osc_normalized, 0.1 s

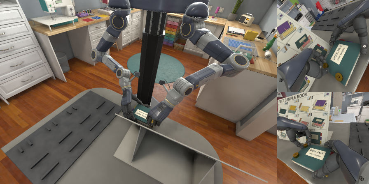R 435 -27 26, 22 66 -72, 97 -25 7, 96, tips 19 -8 124, 21 112 120, 2 101 124, -13 114 118, -28 111 98. L 503 64 42, 0 -1 -100, -65 76 -1, 16, tips 20 -30 125, 24 -63 126, 6 -58 125, -9 -40 61, -22 -40 55. Base. Camera 883 -4 597, -73 -5 -69, -13 99 7

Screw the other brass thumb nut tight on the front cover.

[0.000, 0.000, 0.000, 0.000, 0.000, 0.000, -0.78, 0.000, 0.000, 0.000, 0.000, 0.000, 0.000, 0.000, 0.000, 0.000, 0.000, 0.000, 0.000, 0.000, 0.000, 0.000, -0.003, 0.000, 0.008, 0.000, 0.001, 0.032, 0.97, -0.007, 0.100, 0.025, 0.005, -0.069, 0.006, 0.005, -0.062, 0.012, 0.001, 0.000, 0.014, 0.000, 0.004, 0.014, 0.000, 0.000, 0.000]
